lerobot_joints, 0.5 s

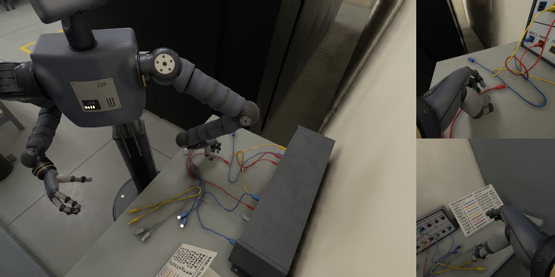R joints -43 8 9 138 74 -43 -2, 315 -116 242, 22 86 -46, 97 -14 20, 96, tips 15 -12 123, 21 106 124, 4 106 125, -13 107 122, -28 104 102. L joints 44 57 -134 122 -153 99 67, 122 420 45, 35 37 -86, 69 -73 -3, 11, tips 18 -29 106, 18 -66 108, 6 -43 74, -10 -40 66, -22 -39 60. Torso joints 881. Base. Camera 749 209 979, -62 16 -77, 22 98 3
{"right_j1.pos": -42.9, "right_j2.pos": 7.6, "right_j3.pos": 8.6, "right_j4.pos": 137.8, "right_j5.pos": 73.6, "right_j6.pos": -43.1, "right_j7.pos": -2.0, "right_grip.pos": 100, "right_thumb_x.pos": 15.0, "right_thumb_y.pos": -12.1, "right_thumb_z.pos": 123.0, "right_index_x.pos": 21.1, "right_index_y.pos": 105.7, "right_index_z.pos": 124.2, "right_middle_x.pos": 4.0, "right_middle_y.pos": 106.4, "right_middle_z.pos": 125.3, "right_ring_x.pos": -12.5, "right_ring_y.pos": 106.8, "right_ring_z.pos": 121.6, "right_little_x.pos": -28.2, "right_little_y.pos": 104.4, "right_little_z.pos": 102.2, "left_j1.pos": 44.5, "left_j2.pos": 57.4, "left_j3.pos": -134.3, "left_j4.pos": 122.4, "left_j5.pos": -152.8, "left_j6.pos": 98.5, "left_j7.pos": 67.1, "left_grip.pos": 11, "left_thumb_x.pos": 17.6, "left_thumb_y.pos": -28.5, "left_thumb_z.pos": 106.5, "left_index_x.pos": 17.9, "left_index_y.pos": -65.8, "left_index_z.pos": 107.7, "left_middle_x.pos": 5.7, "left_middle_y.pos": -43.3, "left_middle_z.pos": 74.4, "left_ring_x.pos": -10.0, "left_ring_y.pos": -40.0, "left_ring_z.pos": 66.4, "left_little_x.pos": -21.6, "left_little_y.pos": -38.8, "left_little_z.pos": 60.0, "t1.pos": 880.6, "forward.pos": 0.0, "left.pos": 0.0, "turn_left.pos": 0.0}

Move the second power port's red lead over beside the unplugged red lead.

{"right_j1.pos": -42.9, "right_j2.pos": 7.6, "right_j3.pos": 8.6, "right_j4.pos": 137.7, "right_j5.pos": 73.6, "right_j6.pos": -43.1, "right_j7.pos": -2.0, "right_grip.pos": 100, "right_thumb_x.pos": 14.9, "right_thumb_y.pos": -12.0, "right_thumb_z.pos": 123.1, "right_index_x.pos": 21.1, "right_index_y.pos": 105.6, "right_index_z.pos": 124.3, "right_middle_x.pos": 3.9, "right_middle_y.pos": 106.3, "right_middle_z.pos": 125.3, "right_ring_x.pos": -12.6, "right_ring_y.pos": 106.7, "right_ring_z.pos": 121.6, "right_little_x.pos": -28.2, "right_little_y.pos": 104.3, "right_little_z.pos": 102.2, "left_j1.pos": 42.5, "left_j2.pos": 56.6, "left_j3.pos": -138.9, "left_j4.pos": 123.0, "left_j5.pos": -161.8, "left_j6.pos": 99.4, "left_j7.pos": 66.6, "left_grip.pos": 12, "left_thumb_x.pos": 17.7, "left_thumb_y.pos": -28.4, "left_thumb_z.pos": 106.4, "left_index_x.pos": 17.9, "left_index_y.pos": -65.9, "left_index_z.pos": 107.7, "left_middle_x.pos": 5.7, "left_middle_y.pos": -43.4, "left_middle_z.pos": 73.7, "left_ring_x.pos": -10.0, "left_ring_y.pos": -40.1, "left_ring_z.pos": 66.5, "left_little_x.pos": -21.4, "left_little_y.pos": -38.8, "left_little_z.pos": 60.1, "t1.pos": 880.6, "forward.pos": 0.0, "left.pos": 0.0, "turn_left.pos": 0.0}
